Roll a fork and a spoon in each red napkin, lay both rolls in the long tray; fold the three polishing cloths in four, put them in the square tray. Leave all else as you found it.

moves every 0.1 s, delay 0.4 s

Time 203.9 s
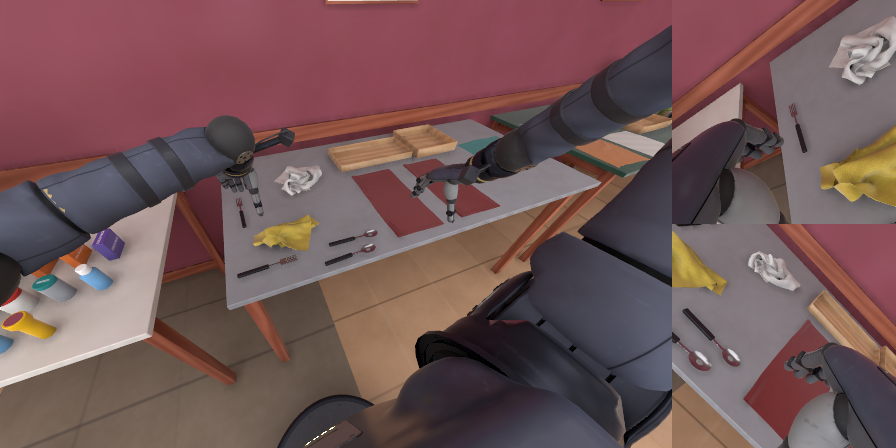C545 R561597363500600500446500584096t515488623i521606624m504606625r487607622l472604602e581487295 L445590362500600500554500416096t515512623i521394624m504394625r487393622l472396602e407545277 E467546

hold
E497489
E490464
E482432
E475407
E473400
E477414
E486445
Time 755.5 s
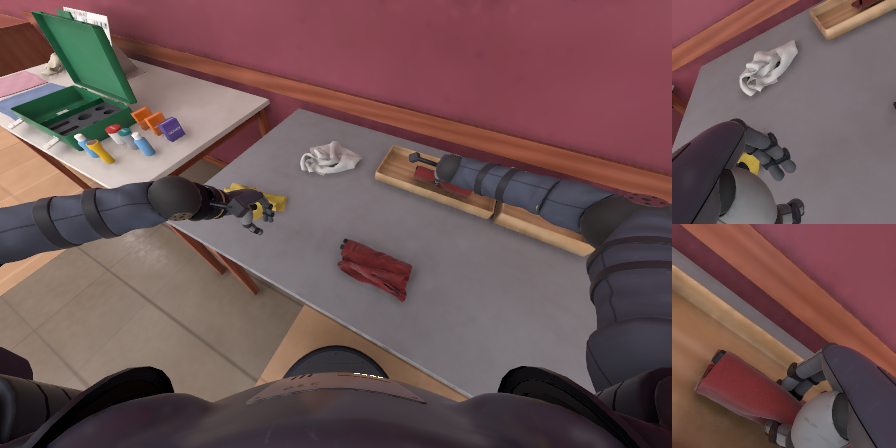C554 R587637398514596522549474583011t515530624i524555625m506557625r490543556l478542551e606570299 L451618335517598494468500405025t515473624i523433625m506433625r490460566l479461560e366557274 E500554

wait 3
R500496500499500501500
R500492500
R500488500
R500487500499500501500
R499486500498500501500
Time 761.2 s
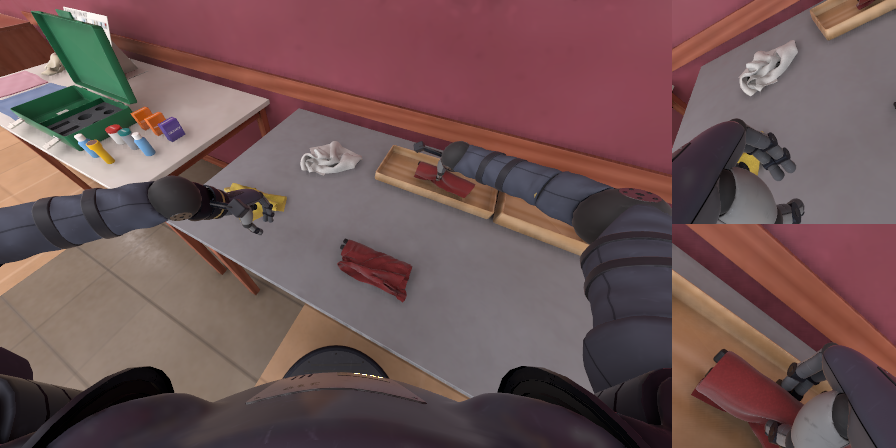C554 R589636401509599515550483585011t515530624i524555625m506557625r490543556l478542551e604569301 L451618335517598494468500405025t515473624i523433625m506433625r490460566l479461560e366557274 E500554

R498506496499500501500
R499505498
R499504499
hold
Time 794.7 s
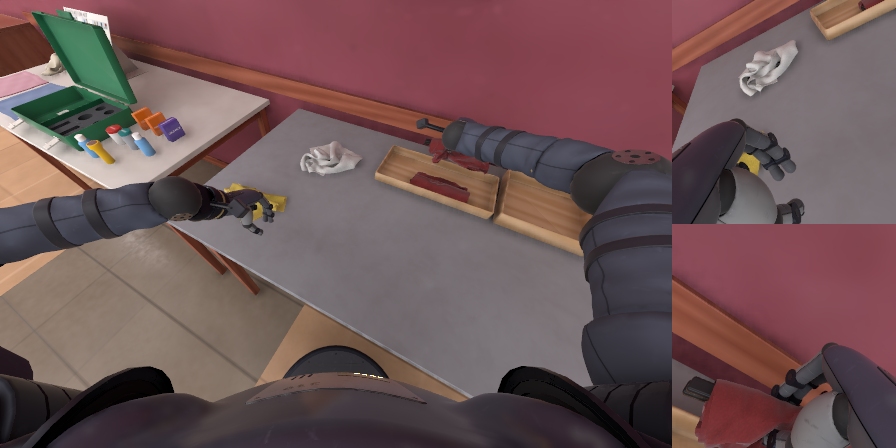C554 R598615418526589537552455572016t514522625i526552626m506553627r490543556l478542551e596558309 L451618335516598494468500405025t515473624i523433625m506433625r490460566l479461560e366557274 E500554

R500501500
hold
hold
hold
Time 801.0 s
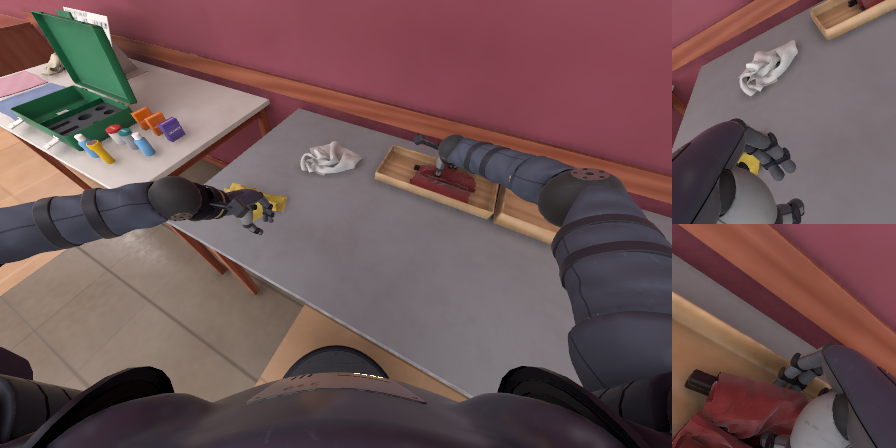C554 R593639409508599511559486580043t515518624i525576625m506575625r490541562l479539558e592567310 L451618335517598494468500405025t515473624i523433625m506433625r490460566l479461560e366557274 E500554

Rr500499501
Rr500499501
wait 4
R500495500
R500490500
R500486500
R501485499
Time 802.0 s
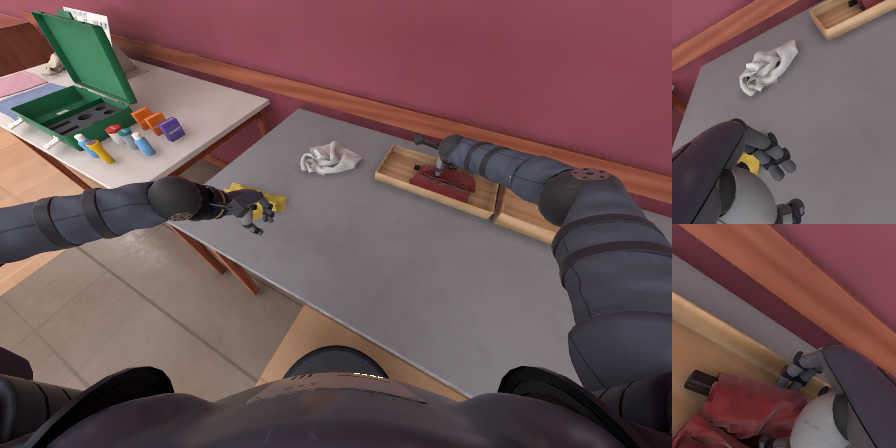C554 R593639409508599511559486580046t515516624i523577625m506578625r490540566l479539559e592567310 L451618335517598494468500405025t515473624i523433625m506433625r490460566l479461560e366557274 E500554

R501483499e506489499
R501483498e506486499
R502483497e508488496
R503484496
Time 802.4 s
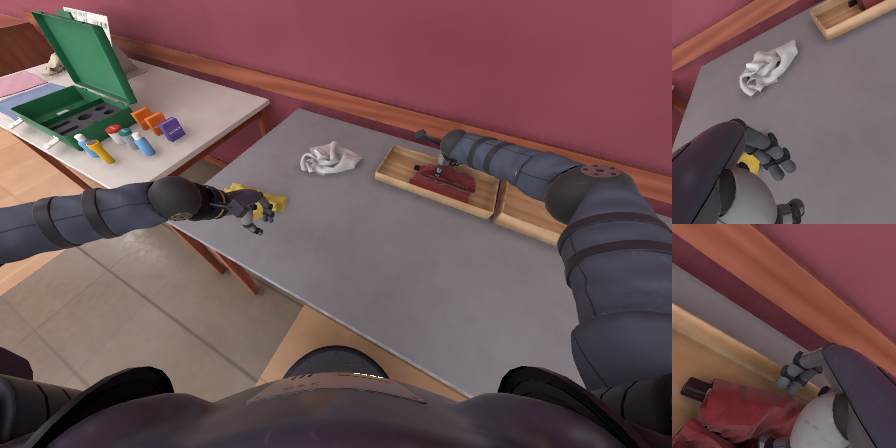C554 R593635409508599511559486580046t515516624i523577625m506578625r490540566l479539559e593565309 L451618335517598494468500405025t515473624i523433625m506433625r490460566l479461560e366557274 E500554

R504485494500499500500
R505486492500498500500
R506486492500497500500
R506486492500497500500
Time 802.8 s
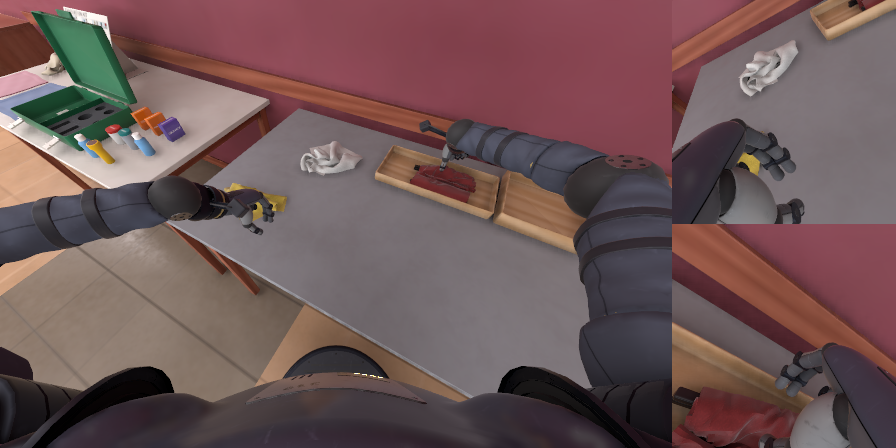C554 R594627408508599511559486580046t515516624i523577625m506578625r490540566l479539559e596560308 L451618335517598494468500405025t515473624i523433625m506433625r490460566l479461560e366557274 E500554

R506487492500498500500
R506487492500498500500
R506487491499497500500
R506487492
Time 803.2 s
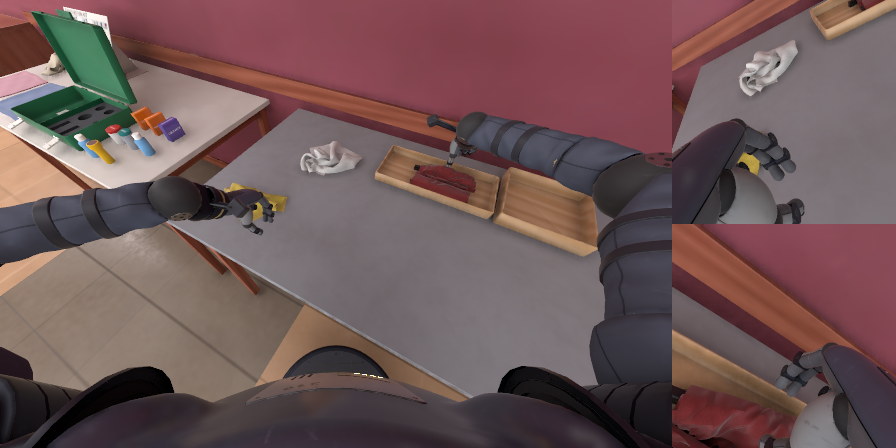C554 R596621405508599512556486582046t515516624i523577625m506578625r490540566l479539559e602556305 L451618335517598494468500405025t515473624i523433625m506433625r490460566l479461560e366557274 E500554

R505490494500498500500
R503494496
R502497498
hold
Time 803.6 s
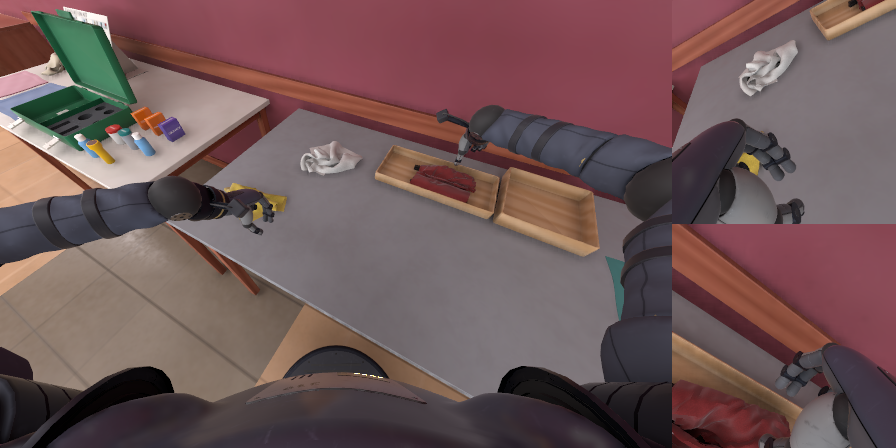C554 R599615401508599512553486584046t515516624i523577625m506578625r490540566l479539559e608553300 L451618335517598494468500405025t515473624i523433625m506433625r490460566l479461560e366557274 E500554

R499499500
hold
hold
R500500500
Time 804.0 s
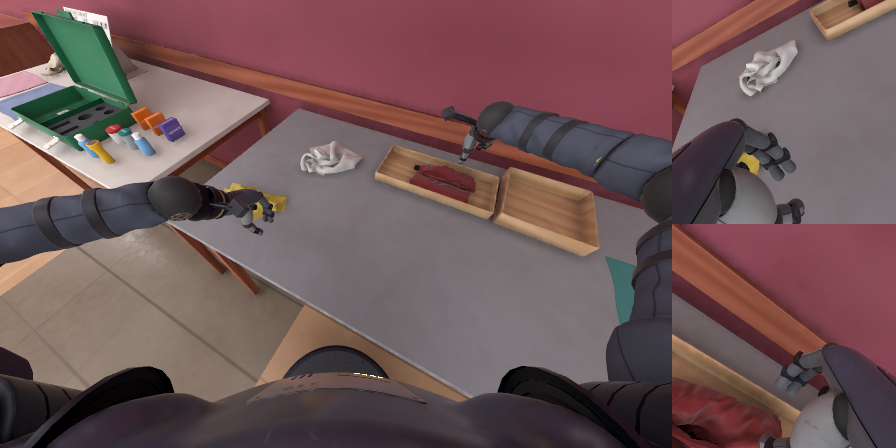C554 R600613400508599512552486584046t515516624i523577625m506578625r490540566l479539559e610552298 L451618335517598494468500405025t515473624i523433625m506433625r490460566l479461560e366557274 E500554

R495500497500498501500t500501500m500499500 L501500503t500506500i501494500m500494500
R487500491499496501500t500506499i500498500m500497499r500500499l500500499 L503499508501501500500
R479499484499493500500t500503500m500497500r499500500l501500500e507494492 L506498513501501501500
R471499479499491500500t500503500i500499500e509494491 L507498518502501501500
R467500477498490501500t500506500i500497500m500497500r500500499l500500499e508496491 L507498521502502501500
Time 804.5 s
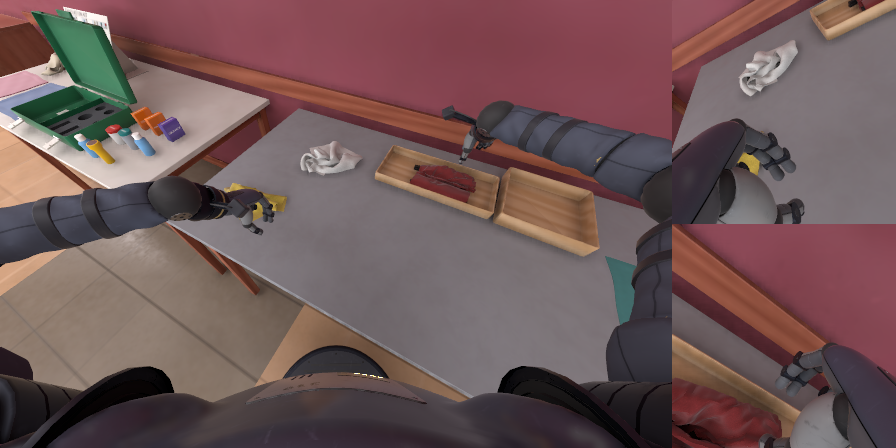C554 R600612400508599512552486584046t515516624i523577625m506578625r490540566l479539559e610552298 L451618335517598494468500405025t515473624i523433625m506433625r490460566l479461560e366557274 E500554

R466499477498489501500t500501500i500499500m500499500r501500500l500500501e506498494 L507498521502502501500
R466499476498489500500t500505499i500497500m500497499r500500499l500500499e506498493 L508498521502502501500
R466499476498490500500t500498500i500499500m500499500r500500501l500500501e505497494 L508498521502501501500
R466499476498490501500m500500501e503496496 L508498520502501501500
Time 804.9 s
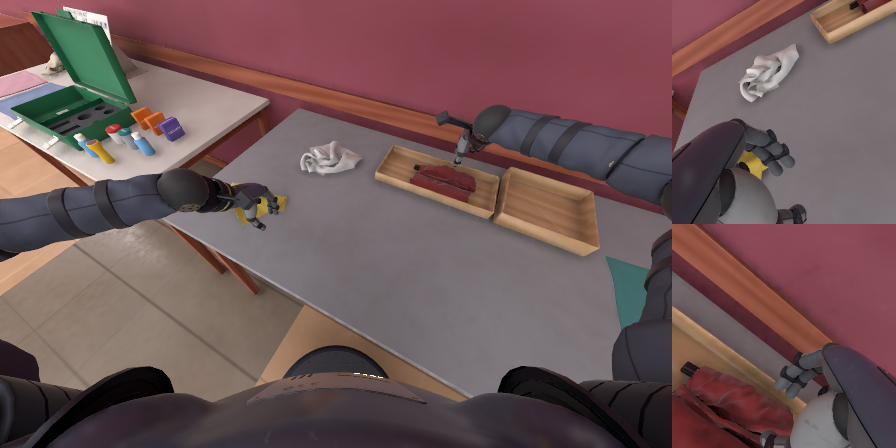C554 R590612393506599512543487589040t515520624i523575625m506575625r490540566l479539559e613550295 L453617341516599496467501406037t515479624i524427626m506427625r490460566l479461560e369558279 E500554

R466499477498489501500m500501501 L508498521503502501500
R466499477498489501500 L508498521503502501500
R466499477498489501500 L508498521502501501500
R465500478498489501500 L508498521502501501500e512497514
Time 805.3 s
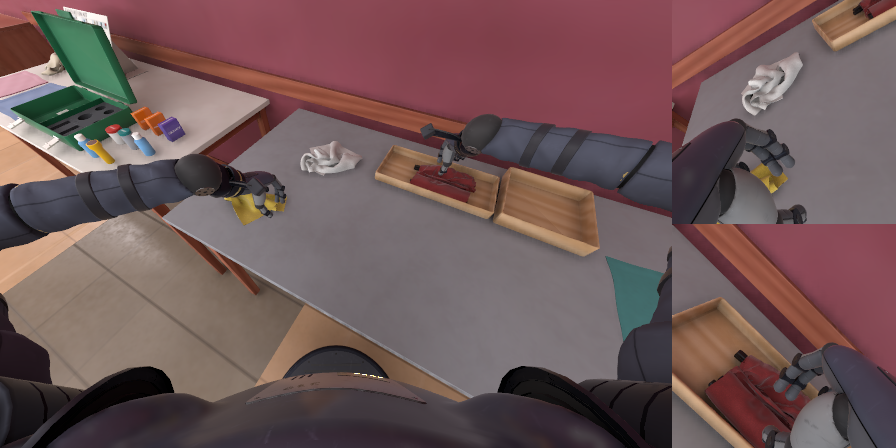C554 R575612383504599510528489595034t515524624i523573625m506572625r490540565l479539559e616549292 L456616351514599498464503407037t515479624i524427626m506427625r490460566l479461560e373558286 E500554

R463501482498489500500 L508498521502502501500
R461502486499489500500 L508499521502502501500
R460503488499489500500 L507500521502501501500
R460502489498489500500 L507499521503501501500
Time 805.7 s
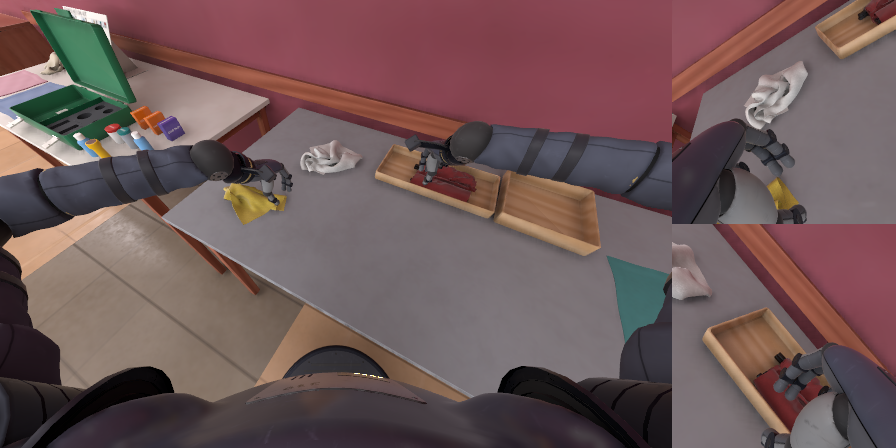C554 R560610372501600508512492599037t515521624i523573625m506573626r490540566l478539560e616547291 L460615360512599500462505408037t515479624i524427626m506427625r490460566l479461560e378558292 E500554

R460501489498489500500e481497517 L507499521503501501500
R460501489499489500500e481497516 L507500521502501501500
R460502489499489500500e481499516 L508499521502502501500e514498512
R460502489499489500500e479500516 L508499521
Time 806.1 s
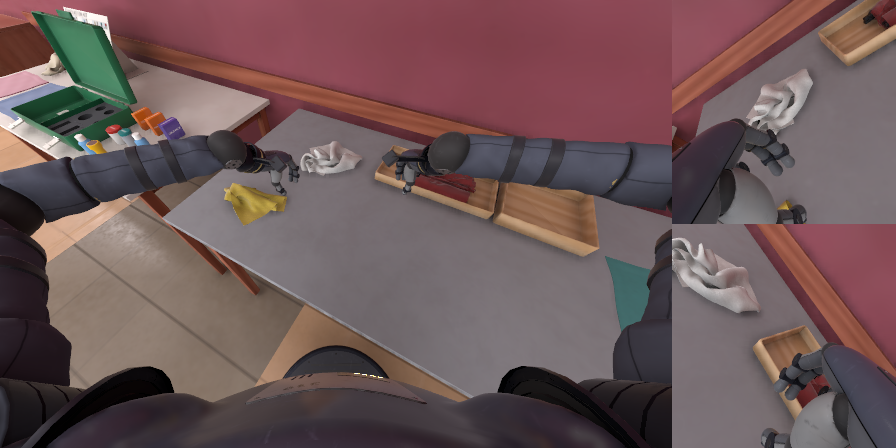C554 R543612365500600507495494600037t515521624i523573625m506573626r490540566l478539560e612548296 L464616370511599503460507409037t515479624i524427626m506427625r490460566l479461560e384558298 E500554

R460502489499489500500e477500516 L507499521502501501500
R460502489499489500500e476500515 L507501520502501501500
R459502489499489500500 L507500520502501501500
R460501490499489500500 L507500521503501501500
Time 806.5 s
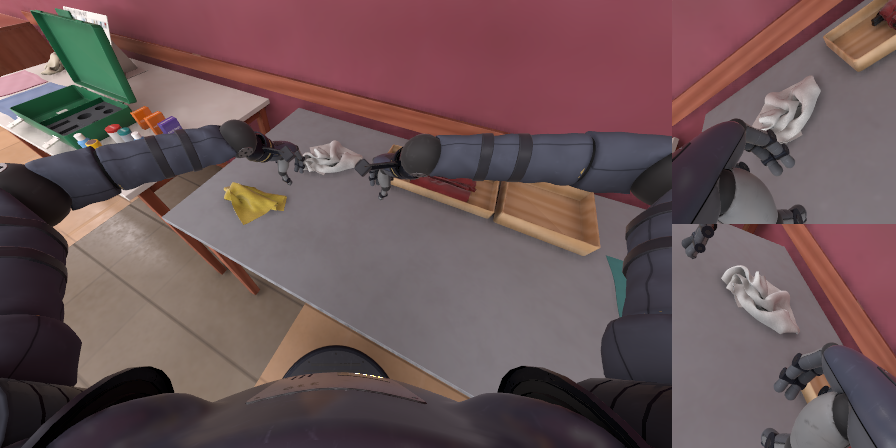C554 R525613360500600504478496597037t515521624i523573625m506573626r490540566l478539560e603547304 L467615379509599506457509410037t515479624i524427626m506427625r490460566l479461560e390558304 E500554

R460501489499489500500 L507500521503502500500
R460502489499489500500 L508500521502502500500
R460502489499489500500e471499511 L507499521502501501500
R466502491499491500500 L506500518502501501500
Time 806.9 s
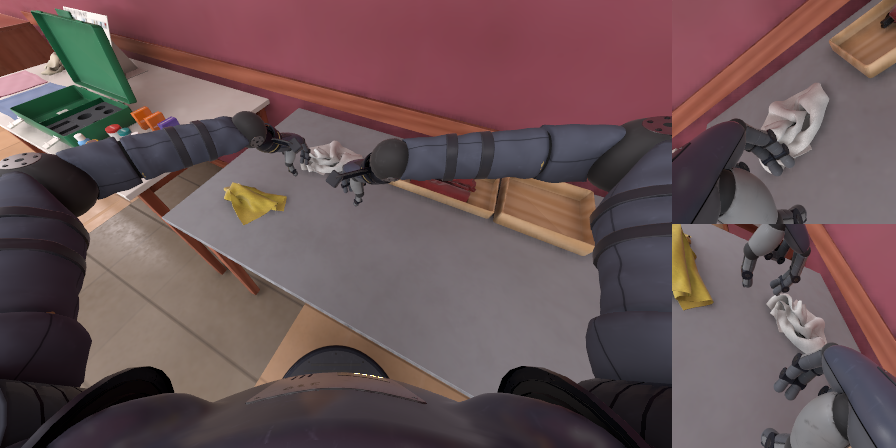C554 R506613356500600503461498592037t515521624i523573625m506573626r490540566l478539560e592547311 L470615389508599508455510411037t515479624i524427626m506427625r490460566l479461560e397558309 E500554

R476501493499493500500 L504500513
R486501495 L503499507
hold
R499499499 L501500500501500500500
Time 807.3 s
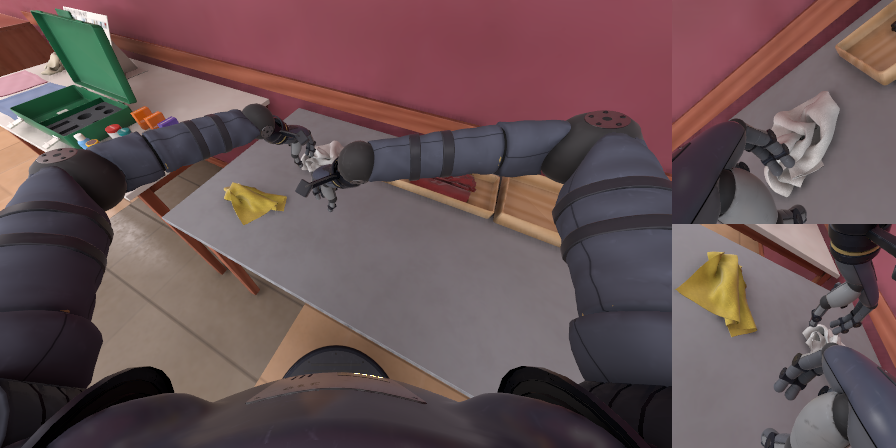C554 R488614351500600501446500584037t515521624i523573625m506573626r490540566l478539560e580548316 L473615398507599511453513413037t515479624i524427626m506427625r490460566l479461560e405559313 E500554

R500499500 L500500500
R500500500500499500500
hold
hold
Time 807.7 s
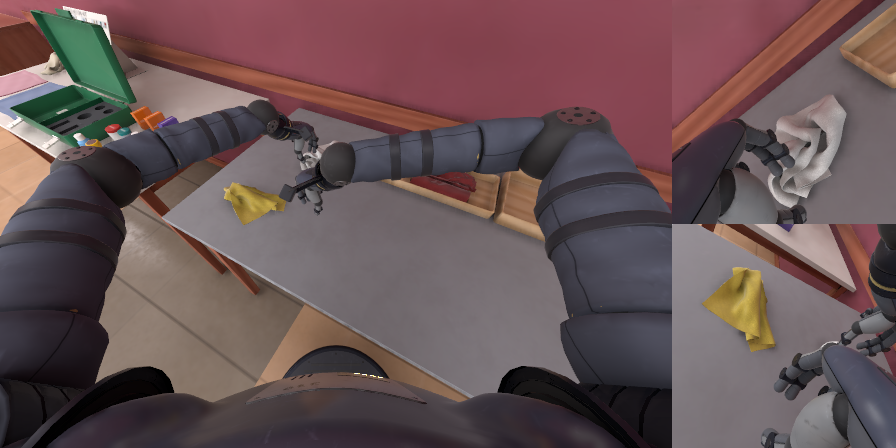C554 R481615349500600500441500581037t515521624i523573625m506573626r490540566l478539560e574548318 L475615402507599511453513413037t515479624i524427626m506427625r490460566l479461560e409560314 E500554

R512499499500502500500 L500501501500499500500t500495500i500506500m500505500
R525497499501505500500 L499503503500498500500
R537496499501506500500e532495489 L500506504500497501500t500495500i500506500m500505500
R544496498500507500500e536494486 L501507505500496501500t500496500i500504500m500505500e508499504
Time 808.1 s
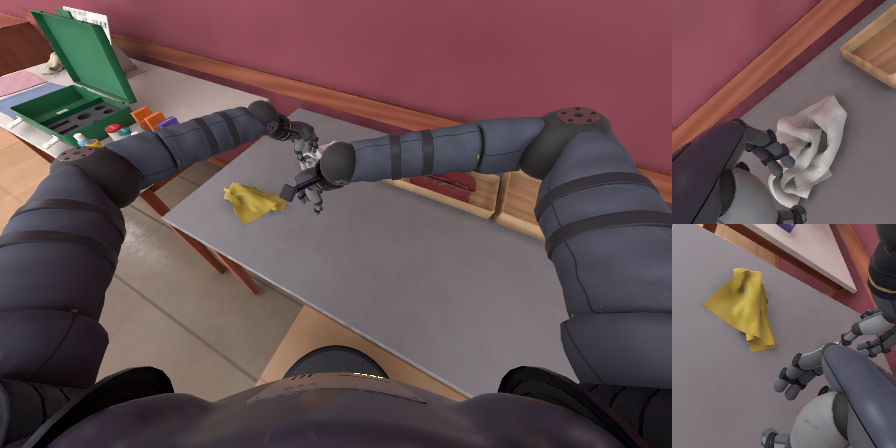C554 R481615349500600500441500580037t515521624i523573625m506573626r490540566l478539560e574548318 L475615402507599512453514413037t515479624i524427626m506427625r490460566l479461560e409560314 E500554

R546496497499508500500e538497483 L501506505500496500500t501500500i499501500m500501500
R546496497499508500500e538496480 L500505505500496500500t500495499i499503499m500503499r500500499l500500499
R545497497500508500500e536496478 L498508505500496500500t500498500i500501500m500501500r499500500l501500500
R545496498500508500500e535497476 L499507506500496500500t500498500i500502500m500502500
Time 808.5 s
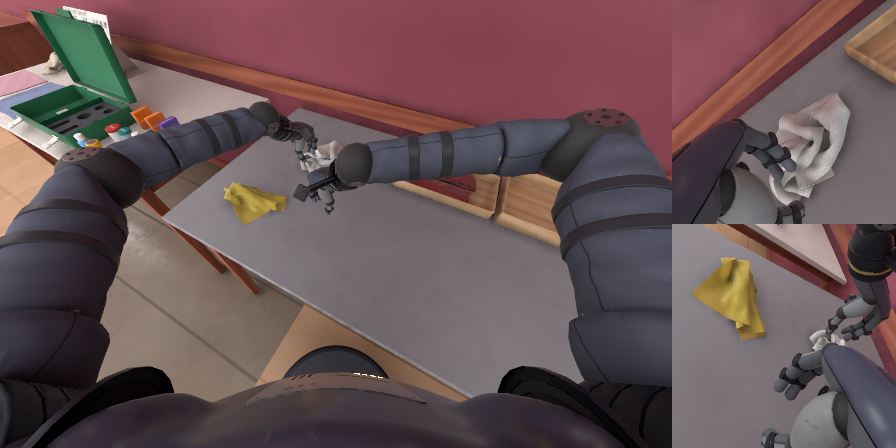C554 R491613348500600501445500584037t515521624i523573625m506573626r490540566l478539560e583547315 L475616403506599512455514412027t515474624i524433626m506432625r490460566l479461560e410560315 E500554

R545496498500508499500e533497475 L499506506500496500500t500495499i500503499m500504499r500500498l500499498
R546496497500508499500e532498472 L501507505501497500500t500501500i500499500m501500500r501500500l500499500
R546496497499508500500e530499470 L500507505501496500500m500499500r500500501l500500501
R546496497499507500500e530500467 L500506505500496500500t500503501
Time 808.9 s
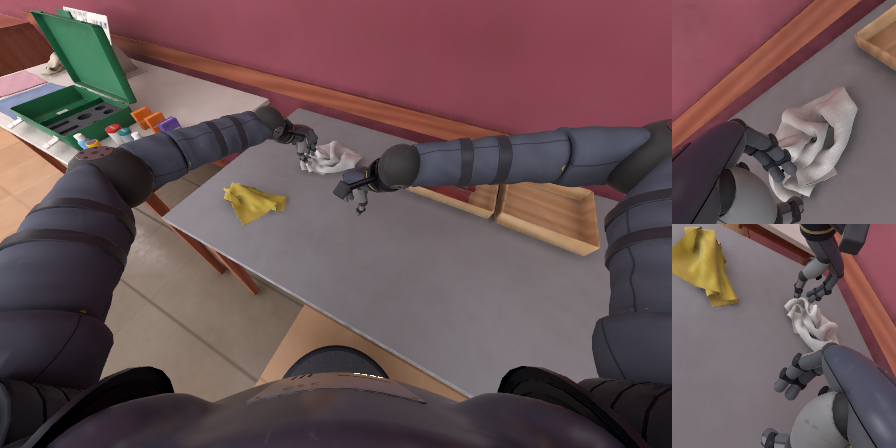C554 R511612347500600501456499590037t515521624i523573625m506573626r490540566l478539560e600546306 L474619406505599512460514409020t515471624i523436625m506435625r490460566l479461559e413561316 E500554

R546496495500507500500e529501464 L499506506500496500500
R546498493500507501500e526502462 L499508506500496500500
R545497492499506502500 L500507506500497500500
R545497492499506501500 L500507506500497500500
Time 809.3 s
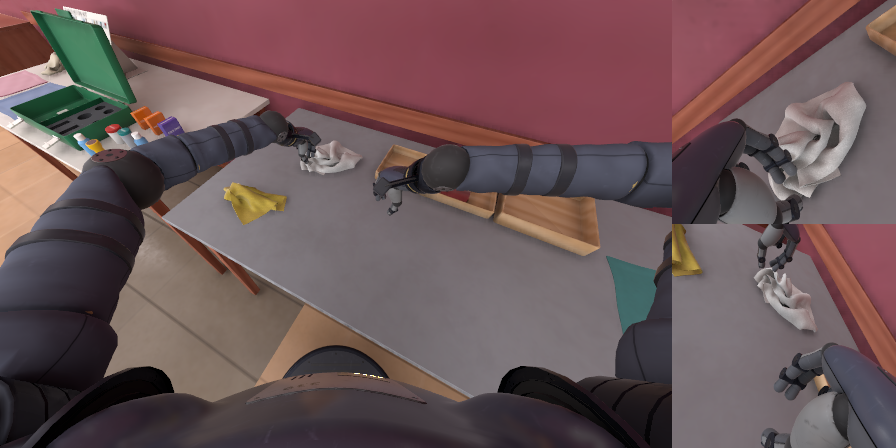C554 R532610346500600500468500595037t515521624i523573625m506573626r490540566l478539560e614545293 L474623408505599513466514407019t515470624i524436625m506436625r490460566l479461559e416563317 E500554

R545497492500506501500 L499508506500497500500
R545497492500506501500 L499508506
R545497491499506502500 L499509506501499500500
R545497491499506502500 L500509505501499500500
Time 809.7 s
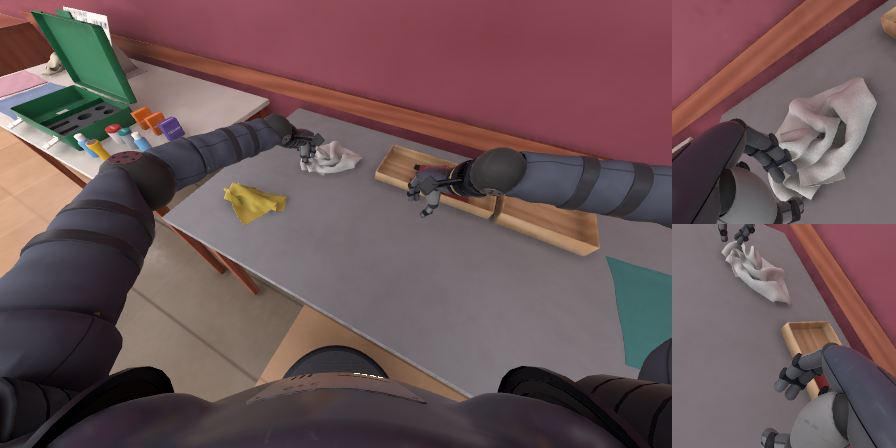C554 R553609343498600500478500598037t515521624i523573625m506573626r490540566l478539560e626546276 L474626411504599513471514405021t515471624i524435625m506436625r490460566l479461560e420565317 E500554

R546497492500506501500 L499509505500499500500
R546498492500506501500 L499508506
R545498491500506502500 L499509506
R543497492500505502500 L499509506
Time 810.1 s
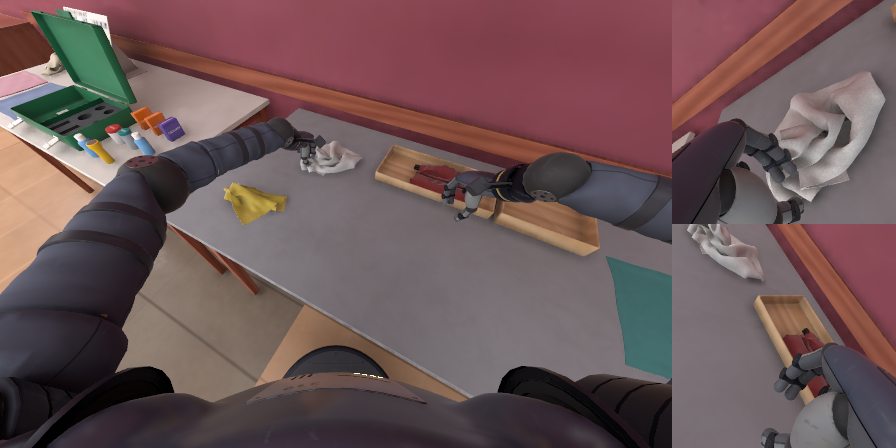C554 R573608339495600500487500599037t515521624i523573625m506573626r490540566l478539560e634550257 L474630414504599513474514404021t515471624i524435625m506436625r490460566l479461560e424567318 E500554

R533498494499504501500 L500506504
R522499496499503500500 L500504503
R510499498500502500500
hold
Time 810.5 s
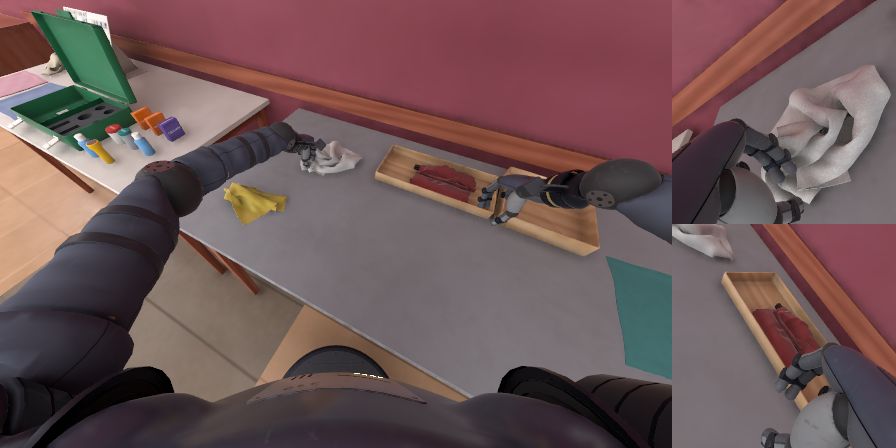C554 R593607335493600500496499600037t515521624i523573625m506573626r490540566l478539560e636552240 L473634416504599513475514404021t515471624i524435625m506436625r490460566l479461560e428570318 E500554

R500500500
hold
hold
hold
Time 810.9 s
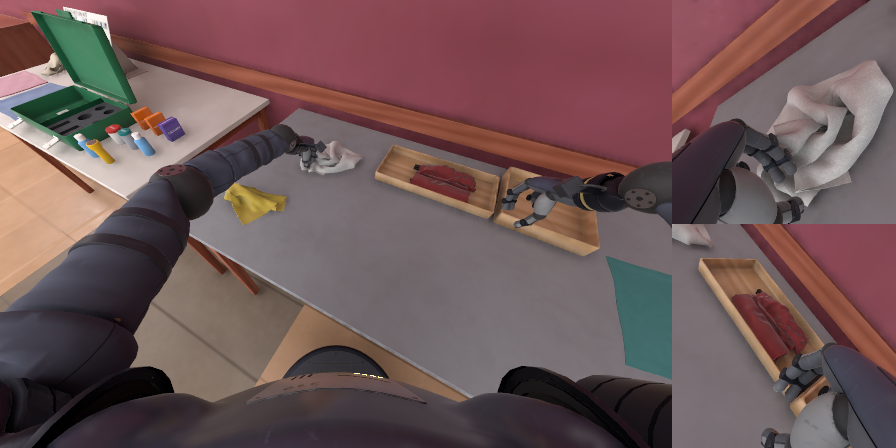C554 R604606333491600500501500600037t515521624i523573625m506573626r490540566l478539560e636553233 L473636418504599513475514404021t515471624i524435625m506436625r490460566l479461560e431571318 E500554

L499500500
hold
L499500500
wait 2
L500503500
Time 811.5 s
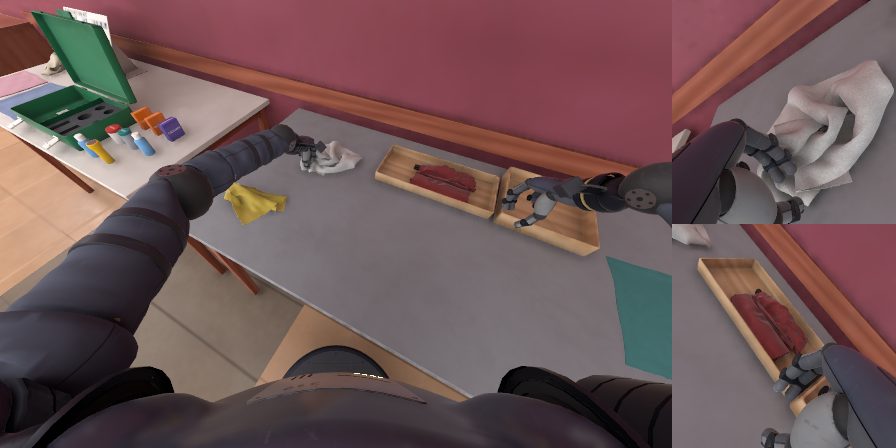C554 R604606333491600500501500600037t515521624i523573625m506573626r490540566l478539560e636553233 L473636418504599513475514404021t515471624i524435625m506436625r490460566l479461560e431571318 E500554

L500506500
L500508499
L500510499
L500510500
L500510500
L500508499
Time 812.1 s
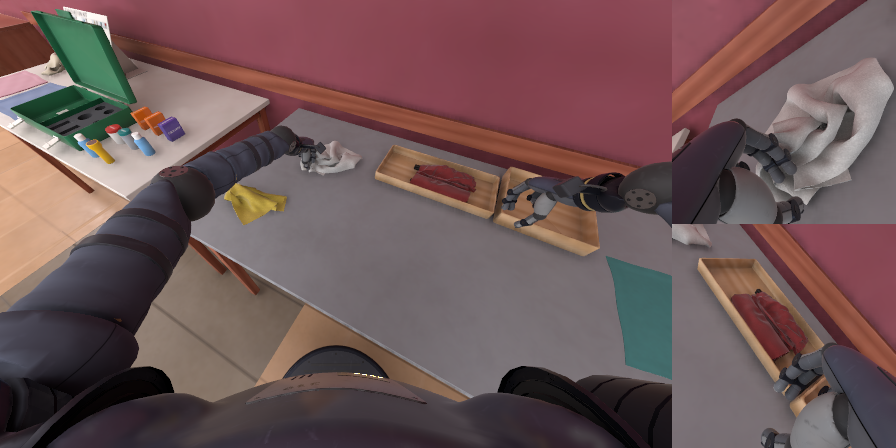C554 R604606333491600500501500600037t515521624i523573625m506573626r490540566l478539560e636553234 L473637418504599513475514404021t515471624i524435625m506436625r490460566l479461560e432572318 E500554

L499505500
L499502500
hold
L500502500m500499501
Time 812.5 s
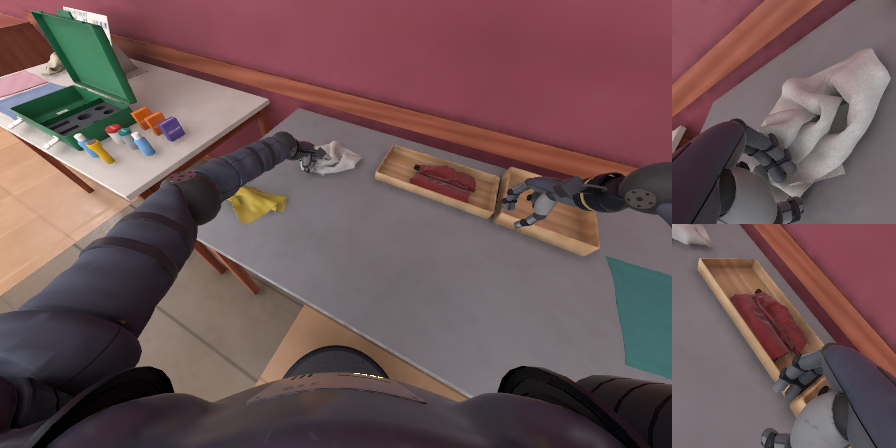C554 R604606333491600500501500600037t515521624i523573625m506573626r490540566l478539560e636553233 L473642418504599513475514404021t515471624i524435625m506436625r490460566l479461560e434575318 E500554

Lt499500500
Lt499495500i500504500m500503500
L500502501t500495500i500505500m500506500
L500502502t500495500i500505500
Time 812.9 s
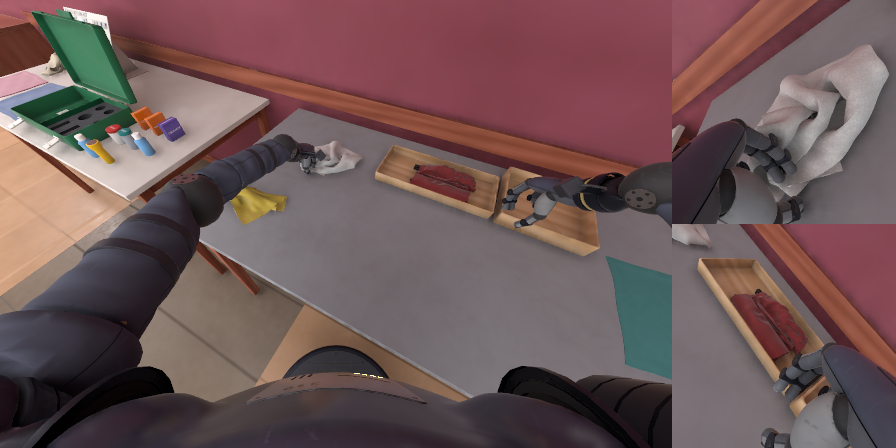C554 R604606333491600500501500600037t515521624i523573625m506573626r490540566l478539560e636553234 L473643418504599514475514404021t515471624i524435625m506436625r490460566l479461560e435576318 E500554

L501502503t500495500i500505500m500505500
L501501503t500496500i500506500m500506500
L501501503t500496500i500506500m500505500
L501502503t500495500i500506500m500506500
Lt500495500i500506500m500506500
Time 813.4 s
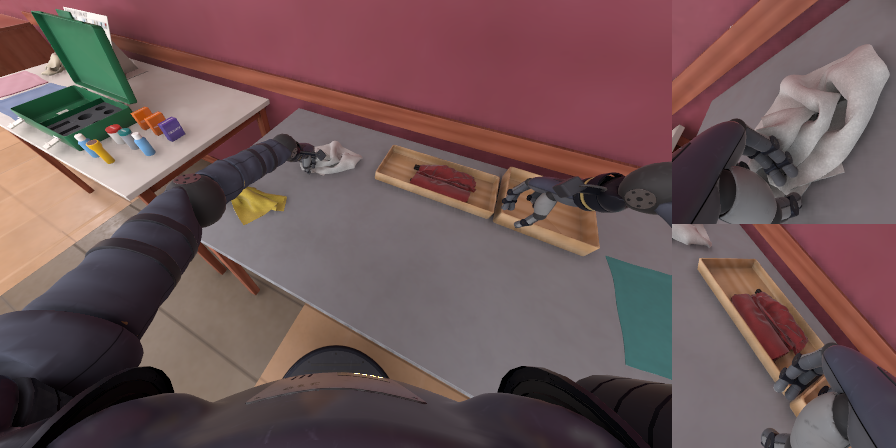C554 R604606333491600500501500600037t515521624i523573625m506573626r490540566l478539560e636553234 L473643418504599513475514404012t515467624i524439626m506440626r490460566l479461560e436576318 E500554

Lt500494500i500507499m500506500
L500502500t500492499i499507498m500506499
Lt500493499i499503499m500503498
Lt501490497i499503499m500506497r500500499l500500499
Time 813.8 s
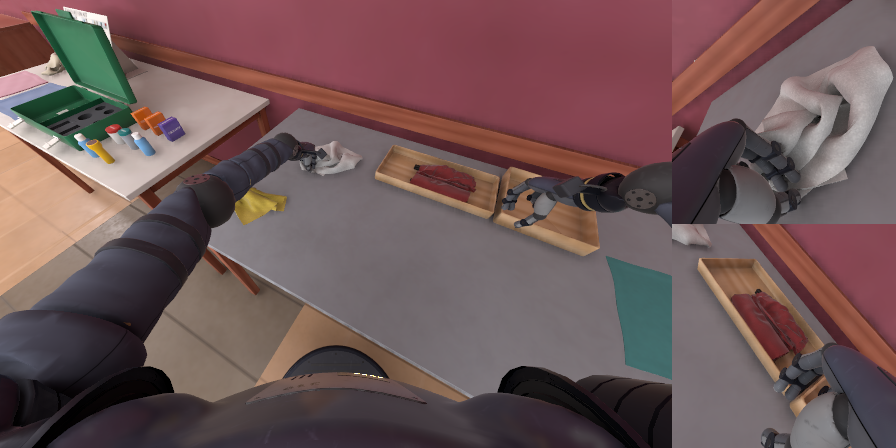C554 R604606333491600500501500600037t515521624i523573625m506573626r490540566l478539560e636553234 L474643420504599514475514404002t515463625i524446626m506446626r490460566l479461560e440576318 E500554

Lt501485494i498505498m499509495r500500497l501500497
Lt501482493i498506497m499510495
Li498506498r500500497l501499497
Lr500500497l501500497
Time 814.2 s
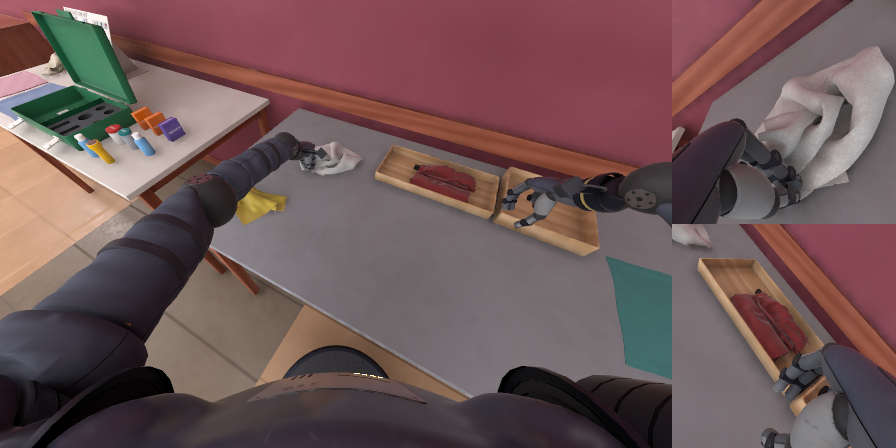C554 R604606333491600500501500600037t515521624i523573625m506573626r490540566l478539560e636553234 L474642420504599514475514404000t515461626i523453625m507449627r490460566l479461560e441576318 E500554

L500500499l500500498
L500493497t502486495r500500497l500500498
L499487495l500500498
R499499500 L499482494r500499497l500499498e476485502
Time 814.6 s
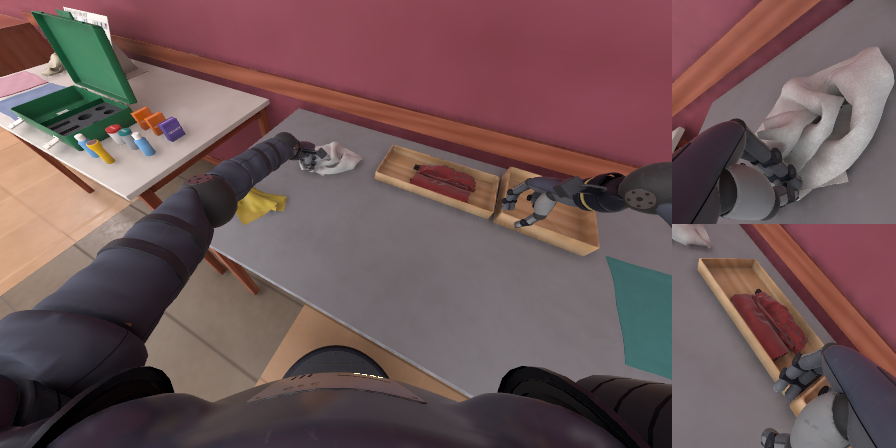C554 R604606333491600500501500600037t515521624i523573625m506573626r490540566l478539560e636553234 L474642420504599514475514404000t515457624i524452625m507452625r490460563l479460556e441576318 E500554

L501481493l500499498
L501482491r500499498l500499498
L501482491501501500500t500499500i499500500m499499500r500499499l500499499
L501481491i500498500m499498500r500499502l501500502
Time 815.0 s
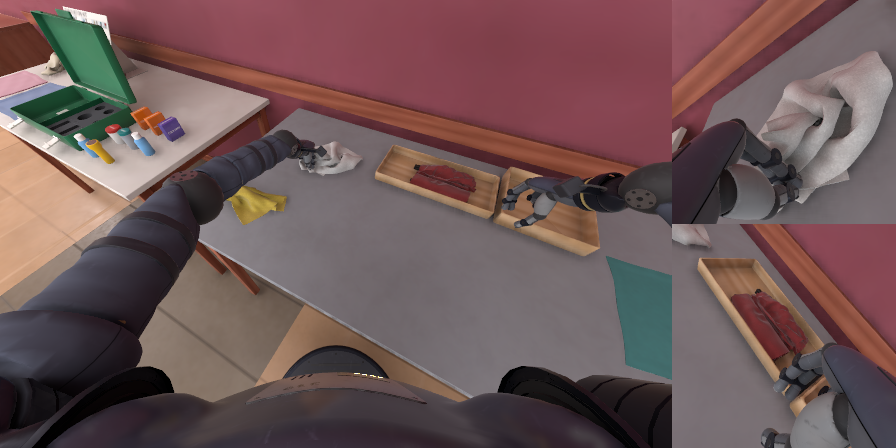C554 R604606333491600500501500600037t515521624i523573625m506573626r490540566l478539560e636553233 L474639418504599514475514404000t515457625i524452625m507452625r490460559l479460554e435574318 E500554

L501482491501502499500t500498499r500500505l501501505
L501482491501502499500t500494498i499501499m500501499r500501506
L501485492501501500500t500490497i498504499m500504498r500501503
L502489495501501500500t501489496i498506498m499505497r500500498l500500499
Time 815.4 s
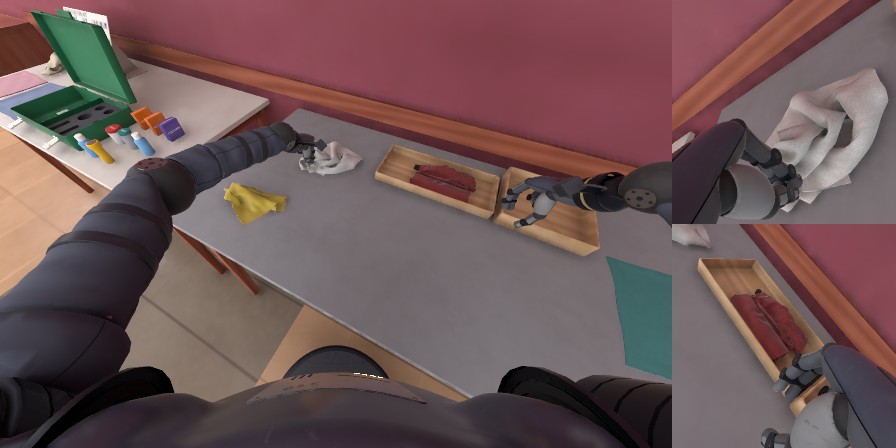C554 R604606334491600500501500600037t515521624i523573625m506573626r490540566l478539560e636553234 L474631414504599515474515405000t515458625i524451625m507451626r490459557l478459552e425568318 E500554

L501494497t501492497i499505498m499504498l500500498
Lt500494498i499504499m500503499
Lt501491497i499504498m500504498r500499499
R500500499 Lt501492497m500503498r500499499l500499499
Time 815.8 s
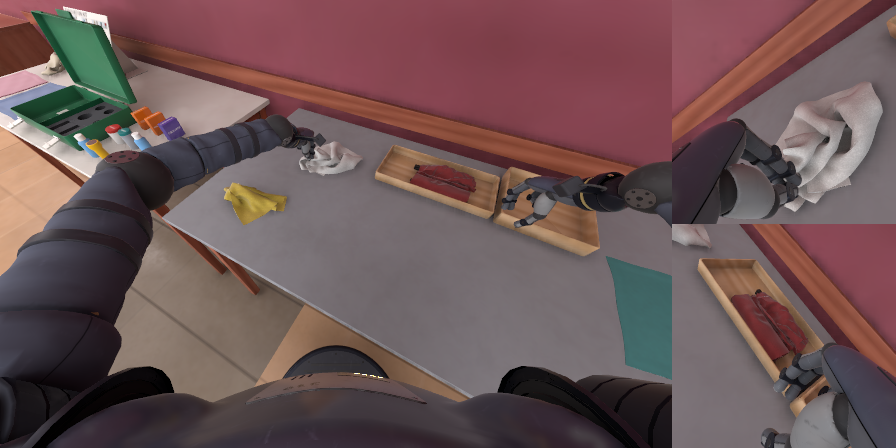C554 R604606334491600500501500600037t515521624i523573625m506573626r490540566l478539560e636553234 L475623411504598517472517406000t515456624i524449626m507450626r490459563l479460557e418564317 E500554

Lt500496499i499502499m500502499r499500500l501500500
Lr500501502l501500501
R500500500 Lt501494498i500501499m500502499l500501502
Lt501495498i500501500m500501499r500500502
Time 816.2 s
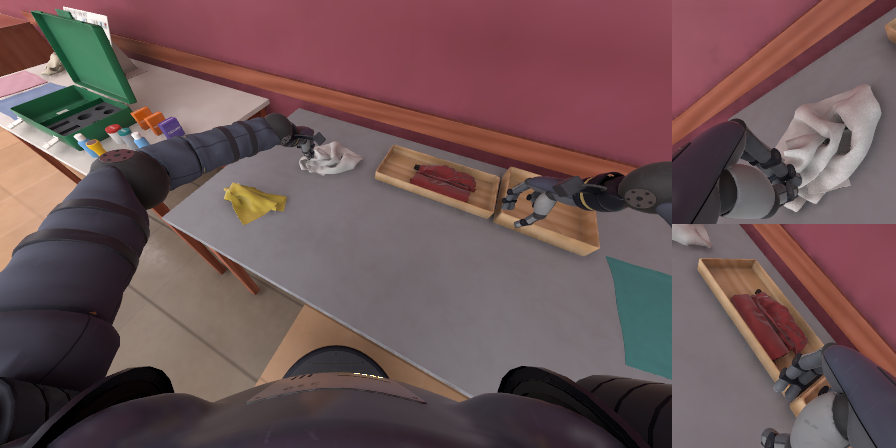C554 R604606333491600500501500600037t515521624i523573625m506573626r490540566l478539560e636553234 L475622411505598517472517406000t515457624i524450625m506450625r490459560l479460555e417563317 E500554

Lr500500502l500500502
Lt501494498m500502499
Lt501492497i499503498m499503498r499500500l501500500
Lr500500498l500500499
Lt501492497r500499498l500500498
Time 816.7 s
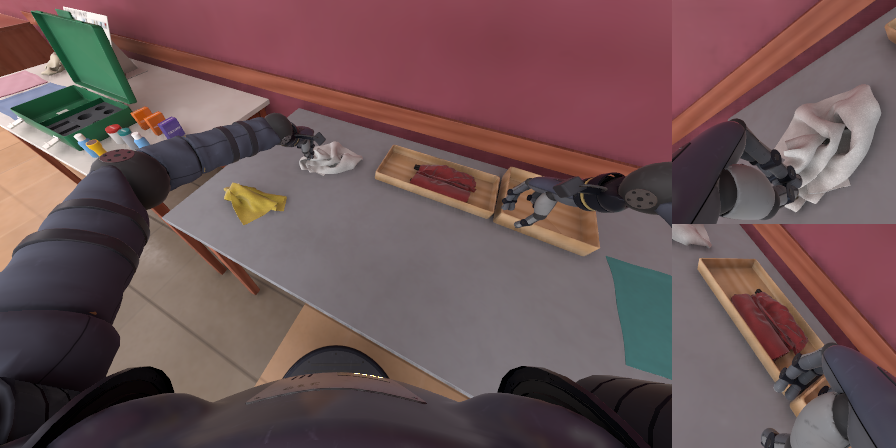C554 R604606333491600500501500600037t515521624i523573625m506573626r490540566l478539560e636553233 L475622411505598517472517406000t515458625i524451625m506450625r490459562l478460556e417563317 E500554

Lt501491497m500503498r500499498l500499498
Lt501490497r500499498l501499498
Li499502499r500499498
Ll500500499
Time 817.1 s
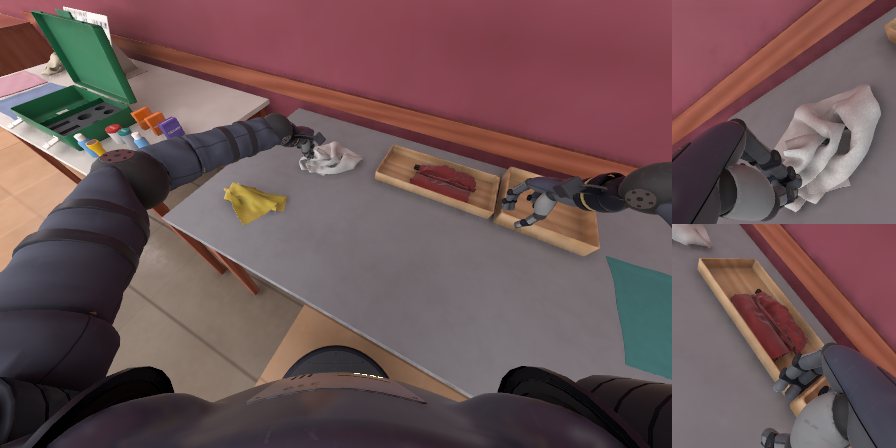C554 R604606333491600500501500600037t515521624i523573625m506573626r490540566l478539560e636553233 L475623411505598517472517406000t515457624i523452625m506450625r490459561l478460556e417563317 E500554

Lt501491497m500503499r500500499
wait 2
Lt501492498
Li500502499r500500501l501500501
Lt501493498i500501499
Lt501495498i500500499m500502499r500501502l501501502
Lt501497499i500499500m500501500r500501503l500501502
Lt501496499r500501503l500501503
Lt501494498i500500499m500502499l500500502
Lt501495498
Lm500501499r500500501
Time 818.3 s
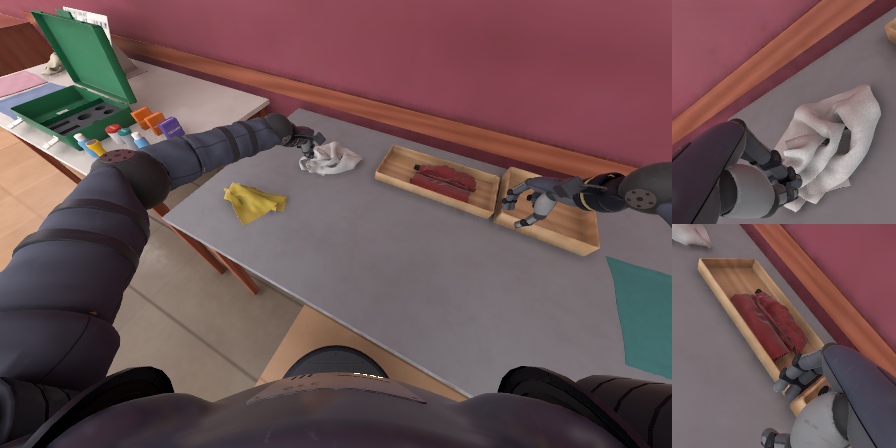C554 R604606333491600500501500600037t515521624i523573625m506573626r490540566l478539560e636553233 L475623411505598517472517406000t514458625i524452625m506450625r490458560l479460555e417563317 E500554

Lt501494498m500502499
Lt501493498
Lt501492498i499501500r500500499l500500499
Lt501493498
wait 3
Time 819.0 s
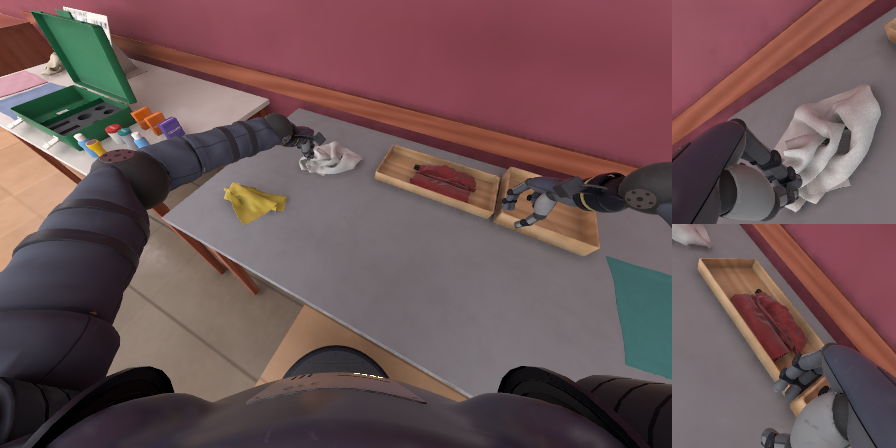C554 R604606333491600500501500600037t515521624i523573625m506573626r490540566l478539560e636553233 L475622411505598517472517406000t515458625i524452625m506450625r490459564l479460558e417563317 E500554

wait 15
L504499502499498500500t501495498i500501499
L508498504498497500500t500503500i501492501m500494500r500500501l500500501
L511497506497495501500t500515500i501485501m501485500r500500502l500500502
L512497507496494501500t500521500i502479500m501480501
L511497506497495501500t500518500i500483499m500484500r500500502
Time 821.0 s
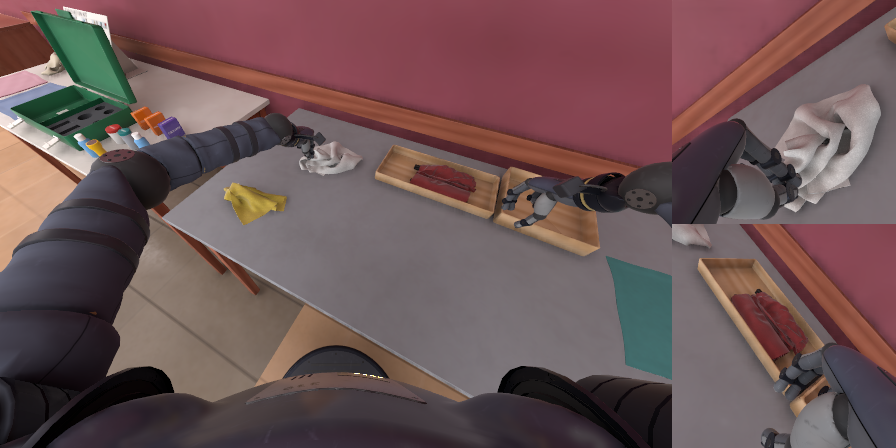C554 R604606333491600500501500600037t515521624i523573625m506573626r490540566l478539560e636553233 L475622411505598517472517406000t515457625i523450626m507450625r490460563l478460557e417563317 E500554

L506498504498497501500i499489499m499491500l501500501
L501499502499498500500
L499500500
hold
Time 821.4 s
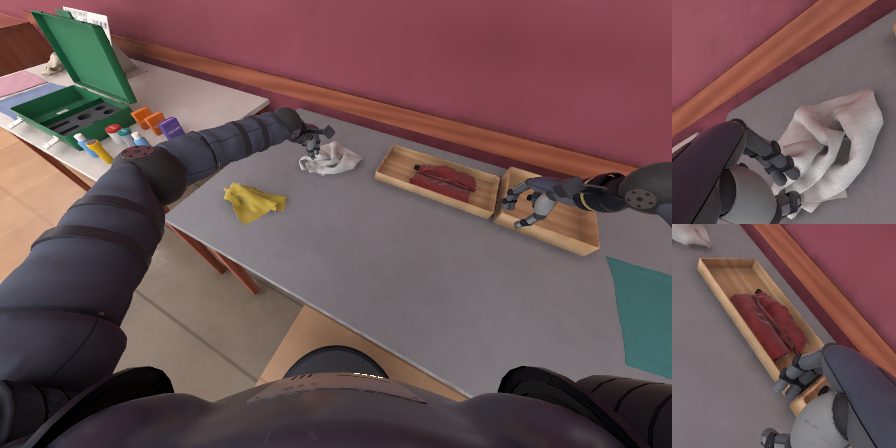C554 R604606333491600500501500600037t515521624i523573625m506573626r490540566l478539560e636553233 L479622413503599512479513403018t515470625i524438627m507436626r490460564l478461558e426563319 E500554

L501500500
hold
hold
R500505500e500507500 L500505500e501501500
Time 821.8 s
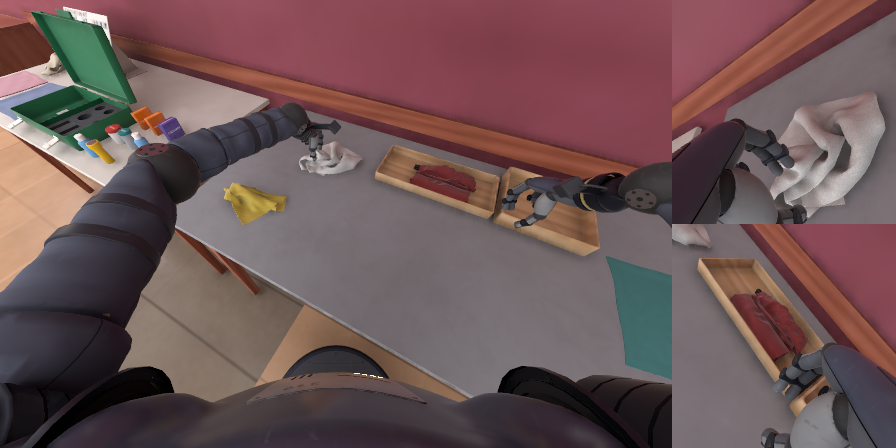C554 R604606333491600500501500600037t515521624i523573625m506573626r490540566l478539560e636553233 L481621414502599510482511402037t515479624i523427626m506427626r490460566l479461559e429562320 E500554

R500513500e500515500 L500513500e501510500
R500520500e500518500 L500520500e501518500
R500523500e500518501 L500524500e501521500
R500521500e500518501 L500522500e500520500
